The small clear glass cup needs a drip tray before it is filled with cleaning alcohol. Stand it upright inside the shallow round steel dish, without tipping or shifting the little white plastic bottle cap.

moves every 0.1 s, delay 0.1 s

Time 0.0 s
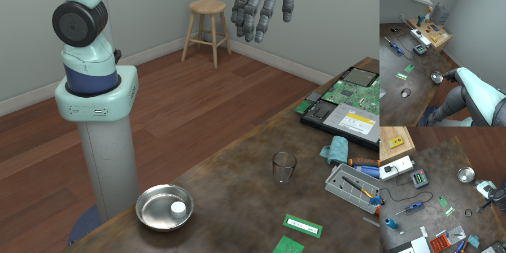C535 R537554403500600500438500422096t515488623i521606624m504606625r487607622l472604602e473494480

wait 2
Ri501500500r500489501l500498501
R500500500i502500500m501500500r500458494l502476507
Ri502500500m502500500r502437467l506446496
Rm502500500r503451448l507440468
Rr502479458l505463455
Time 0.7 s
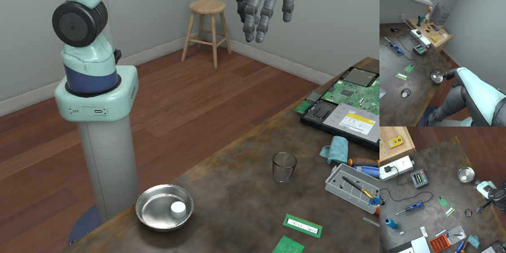C535 R537554403500600500438500422096t515488623i523605624m506606625r489542589l477548596e473494480

Rl501490466
hold
Rt500501500i500499500m500499500r500501495l500501494
R500505496t500505501i500494501m500495500
R500514491t500505501
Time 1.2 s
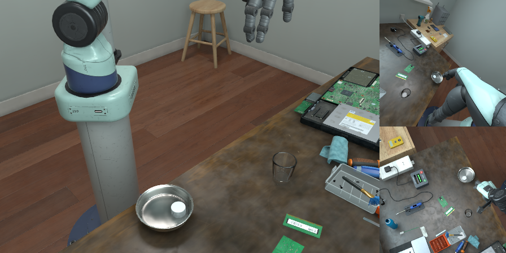C535 R537554403500600500438500421096t515490623i523603625m506605625r490540567l478539560e473494480

R499526485500499499500t500504501m500495500
R498538481499498498500
R498543480498495494500
R497544483497490489500
R496539486496487484500
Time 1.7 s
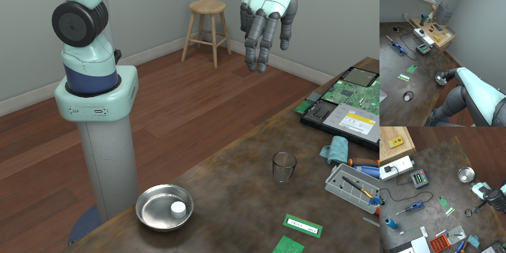C535 R537569396505600499442502418091t515494624i523600625m506600625r490540566l478539560e474495478

R496535488496485482500
R496531490496485481500
R496529492496484481500
R496527493495484481500
R496527493495484481500
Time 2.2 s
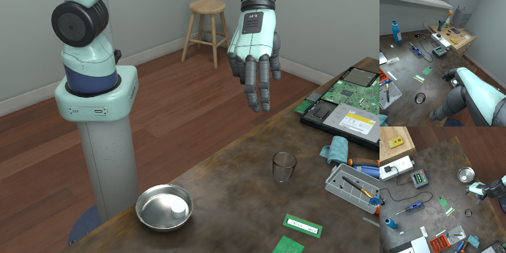C535 R537582391531595497463510408091t515494624i523600625m506600625r490540566l478539560e464490478

R497526493495485481500
R497526493496485481500
R497526492496484481500
R497526492495484481500
R497527492495484481500
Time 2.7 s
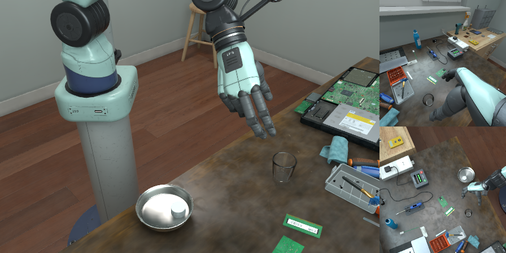C535 R537593388555584502487510401091t515494624i523600625m506600625r490540566l478539560e461489472

R497528492495485481500
R497528491495485482500
R499529492496486483500
R500528493497487484500
R500527494497488486500
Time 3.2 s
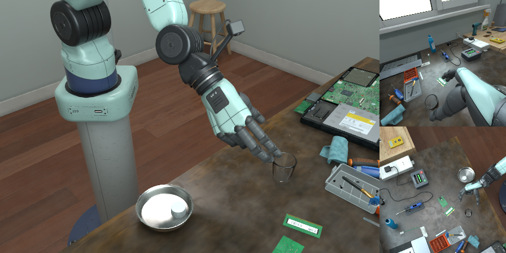C535 R537604385572569510510505401091t515494624i523600625m506600625r490540566l478539560e461494454

R501524495498490488500
R502521496498493491500
R503515498499495494500
R502509499
hold
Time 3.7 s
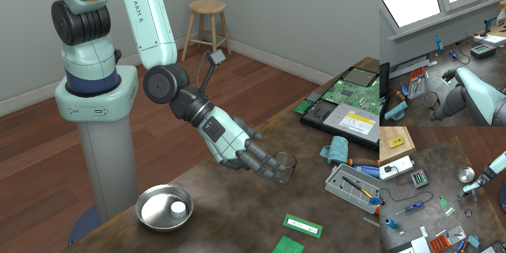C535 R538612384578560516520500402091t515494624i523600625m506600625r490540566l478539560e465501443

R500501500500500499500
hold
hold
R506506503t500507500i500493500m500493500
R513512506t500512500i500488500m500488500
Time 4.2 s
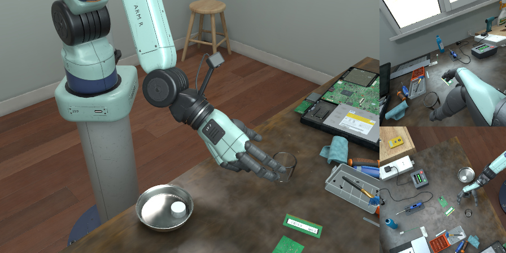C535 R538612384579559516520500402087t515496625i523597625m506598625r490540566l478539560e466501442

R520519508t500511500i501489500m500489500
R522522508t500509501i500496501m500495500r500500499l500500499
R520521506t500502500i500498500m500498500r500499500l501500500
R517519505t500510500i500494500m500495500r500500499l501500499e522515498
R513516503t501521497i499488499m500489498r500500497l501501498
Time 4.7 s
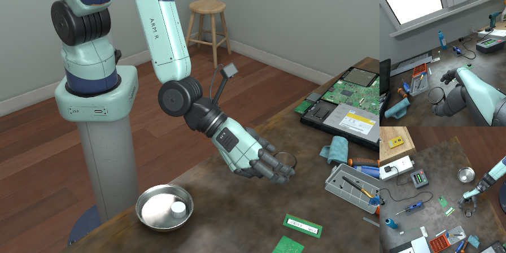C535 R546620387579559517520500402062t515509625i523585626m506586625r490540566l479539559e474507440

R511513502t500502500i500499500m500498500r500501500l500501500
Rt499490500i500506500m500505501r500500501l500500501
Rt499484500i501508500m500507501r500500502
Rt500492500i500503500
Rt500498500
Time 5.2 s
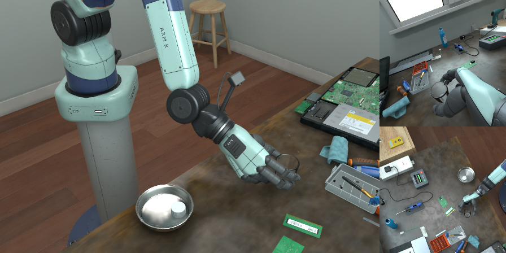C535 R549624388579559516520500402066t515506625i523587626m506587625r490540566l479539559e478510440

Rt500501500
hold
R502501499t500505500i500496500m500495500
R505501497
R507502497t500504500i500496500m500495500
Rt500504500i500496500m500495500
Rt500504500i500496500m500495500
Rt500504500i500495500m500495500
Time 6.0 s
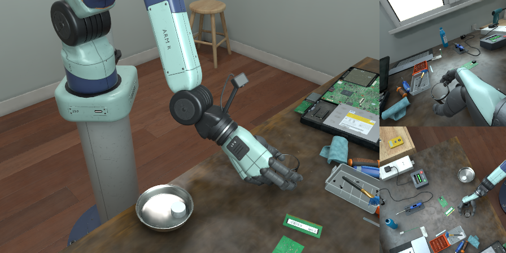C535 R550624387579559516520500402053t515512625i523581626m506580625r490540566l479539559e478511439

Rt500504500i500495500m500495500
Rt500504500i500495500m500495500
Rt500504500i500494500m500495500
Rt500505500i500494500m500495500
Rt500499500i500494500m500499500
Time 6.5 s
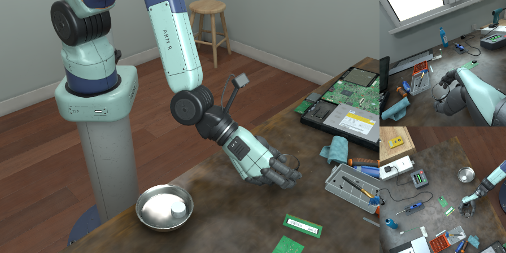C535 R550624387579559516520500402041t515517625i523573626m506573626r490540566l479539559e479511439

Rt500502499i500498499m500498499
Rt500508499i500497499m500496499r500500499l500500499
Rt501515498i500496499m500494498r500500497l500500497
Rt501517497i499494499m500493498l501500497
Ri499493499r500500497
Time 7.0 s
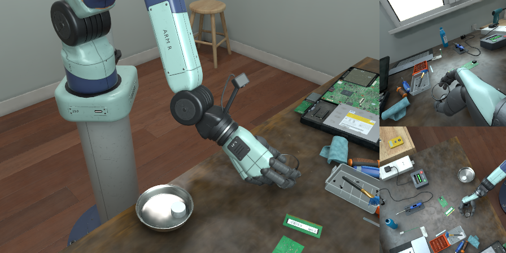C535 R550624387579559516520500402038t515518624i524571625m506572625r490540564l479539557e479511439

R500495499i499492498m500492497r500500497l501501498
R499487499l501501498
R495476498500501500500r500500497l500500498
R489466497500503500500m500492498l500500498
R478461493500506500500r500501497l500500498
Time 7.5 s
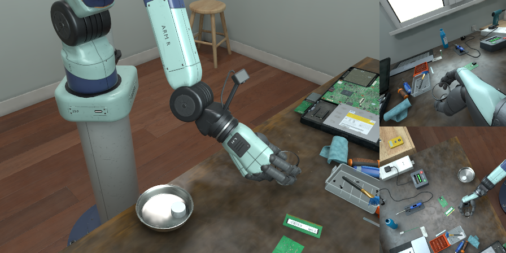C535 R550619386579559516520500402034t515520624i523568625m506571625r490540560l479540554e474506442

R465459489500510500500m500492498l500501498e470470525
R453464486500513500500r500501498e471472527
R446470484500516500500r500501498l500501499
R442478483500518500500l500501499
R439484482500520500500
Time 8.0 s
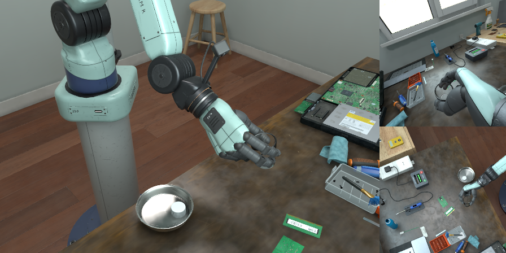C535 R533604381581559503503500400033t515521624i523567624m506571625r490542557l478541552e463495452

R438490482500520500500r499501499
R437494482500520500500
R437498481500520500500
R437501481500519500500e495497505
R440504482500517500500
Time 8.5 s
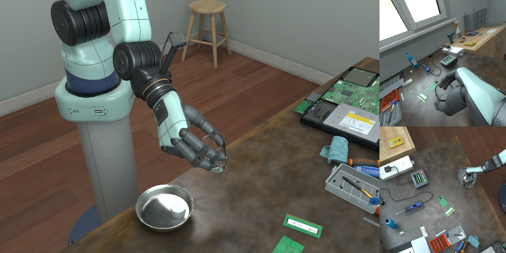C535 R507601372578559480475500403033t515521624i523567624m506571625r490542556l478542551e457491456

R444508483500514500500
R452512485500511500500
R460517487500507501500
R471519491500504501500
R481520494
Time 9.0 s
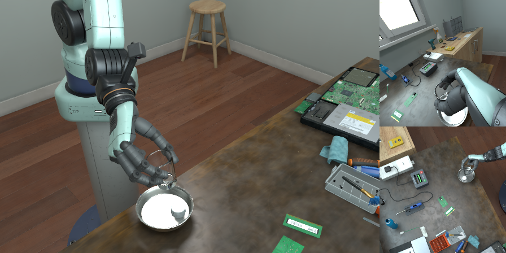C535 R487605365574559467459500409033t515521624i523567624m506571625r490542556l478542551e457493451

R490516497500501500500
R496510499
hold
hold
hold
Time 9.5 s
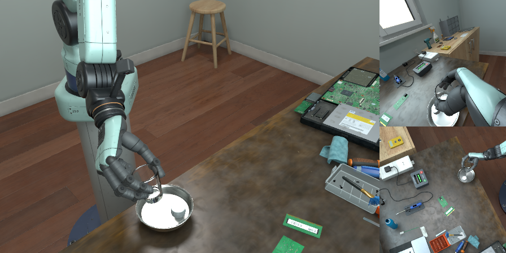C535 R483610364573559466458500409033t515521624i523567624m506571625r490542556l478542551e458496446

R502499500501500502500
R503498500502500505500
R505498500502500508500
R505499500503500511500
R506500499503500511500
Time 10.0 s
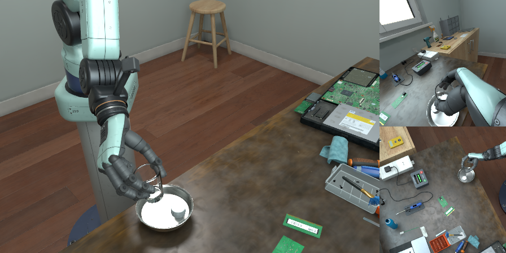C535 R484610364568565468458499409033t515521624i523567624m506571625r490542556l478542551e459495450

R505500499503500510500
R505500500503500509500
R504501500502500507500
hold
hold
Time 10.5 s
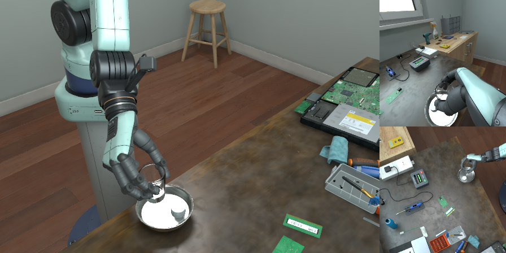C535 R485611364560574470458497409033t515521624i523567624m506571625r490542556l478542551e461494454

hold
hold
R500506501
R499512501
R499516501
R499517500e513510489
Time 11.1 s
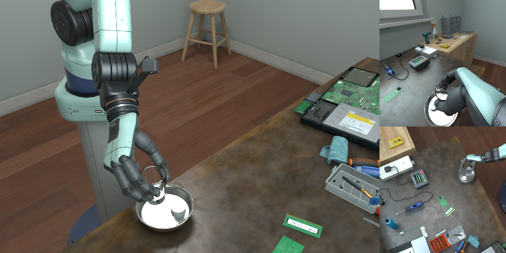C535 R485613364560574470458497409033t515521624i523567624m506571625r490542556l478542551e463496452

R500516500
R500514500
R500512500
R500510500
R500508500
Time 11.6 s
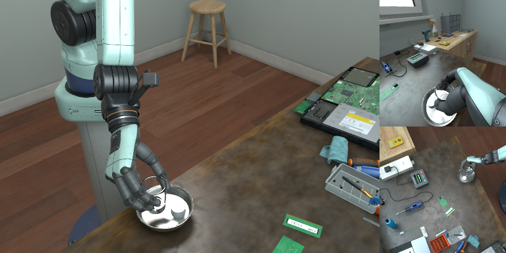C535 R485619364560574470458497409033t515521624i523567624m506571625r490542556l478542551e468499448

R500506500
R500504500
hold
hold
Rt500509499i500497500m499494499
R500500500t500503500i500499500m500498500
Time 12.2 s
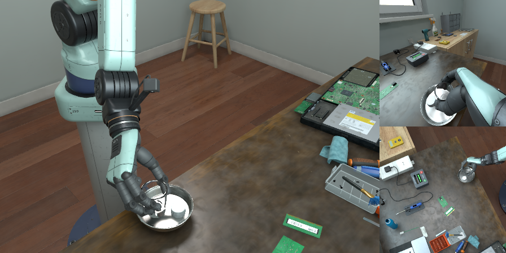C535 R485621364560574470458497409033t515521624i523567624m506571625r490542556l478542551e469500447

Rt500499500i500501500m500501500
Rt500497500i500503500m500503500
Rt500496500i500505500m500505500
R499499500t500483500i500519501m500517500r500500503l500500503
R496493502t500477500i500527501m500525500r500499504l500499503
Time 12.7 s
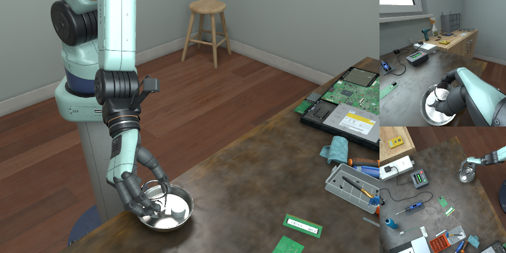C535 R485621364560574470458497409043t515516624i524572625m506575625r490542556l478542551e469500447

R491485504t500482500i500522500r500498507l501498506
R485475507i500511499r500500504l500499503
R481466508r500500503l500500503
R479459510r500500502l500500502
R479455510i500501500r500500502
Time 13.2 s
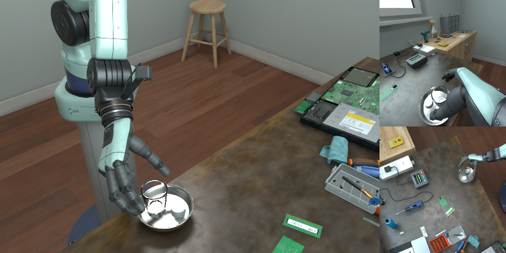C535 R480613366560574470458497409088t515495624i524598625m506599625r490541563l478540557e458493455

R480456510r500500502
R482459508l501500501
R485465507r500499501
R489472505
R493482503l500499501
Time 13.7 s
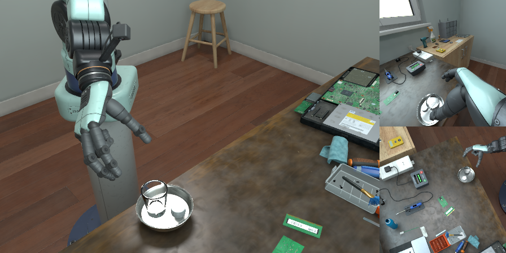C535 R473596370560574470458497409089t515495624i524599625m506599625r490541566l479540559e442485470

hold
hold
hold
hold
hold
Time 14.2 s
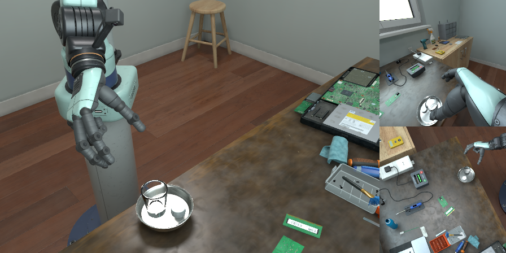C535 R472592370560574470458497409089t515495624i524599625m506599625r490540566l478539560e439484472

hold
hold
hold
hold
hold
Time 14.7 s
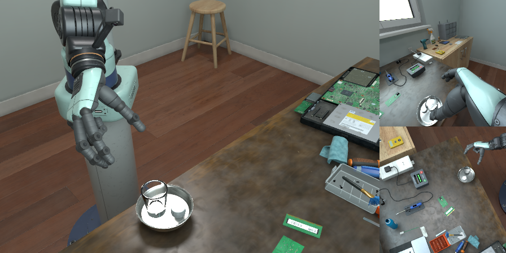C535 R472592370560574470458497409089t515495624i524599625m506599625r490540566l478539560e439484472

hold
hold
hold
hold
hold
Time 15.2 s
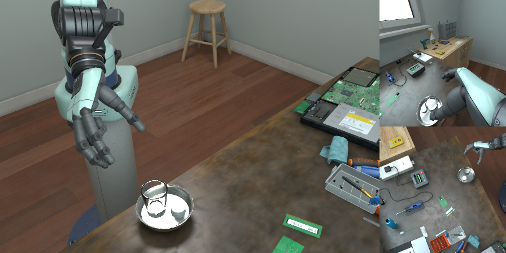C535 R472592370560574470458497409089t515495624i524599625m506599625r490540566l478539560e439484472

done
